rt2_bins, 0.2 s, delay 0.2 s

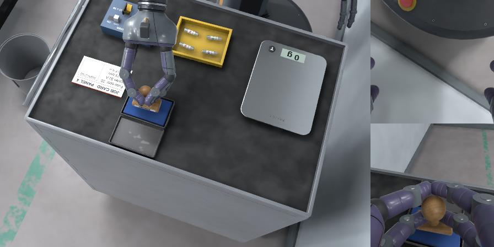R 429 -680 1046, 72 -43 -55, -51 -86 0, 0, tips 22 -8 175, 22 6 175, -22 16 175, -22 -13 175. L 132 306 436, 9 0 -100, -97 21 -9, 151, tips 22 87 176, 22 -87 176, -22 -87 176, -22 87 176. Camera 770 -781 1821, -30 18 -94, 44 90 3

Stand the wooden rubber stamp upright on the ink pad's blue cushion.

0 128 128 124 128 128 128 255 128 128 128 128 128 128 128 128 128 128 128 128 128 128 128 128 128 128 0 128 128 128 128 128 128 128 128 128 128 128 128
